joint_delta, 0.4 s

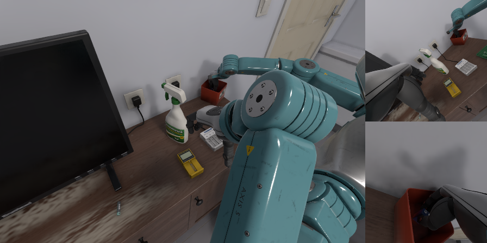R joints 113 -2 -95 46 -118 79 -104, 737 -36 59, 0 0 -100, 92 -40 0, 13, tips 15 31 124, 21 59 126, 4 60 125. L joints 45 102 34 127 114 -101 43, 353 351 291, 0 0 -100, -100 0 0, 96, tips 15 12 123, 21 -106 124, 4 -106 125. Torso joints 130. Camera 200 532 610, 57 -39 -73, -56 -83 0

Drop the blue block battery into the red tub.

R516499507494509511487506t500497500i500503500m500503499
